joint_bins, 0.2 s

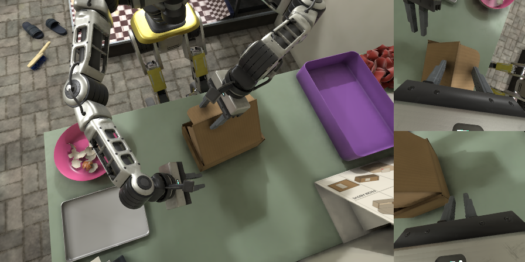R joints 74 29 -63 45 109 -77 -72, 620 -159 878, 11 70 -70, 99 -16 -1, 20. L joints 92 12 -77 77 100 -82 -23, 474 -67 977, -2 -41 -91, -100 0 2, 61. Torso joints 330. Base. Camera 674 -220 1498, -30 18 -94, 41 91 4

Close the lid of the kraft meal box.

126 114 128 121 124 132 125 47 128 128 128 128 128 128 128 141 128 128 128 128
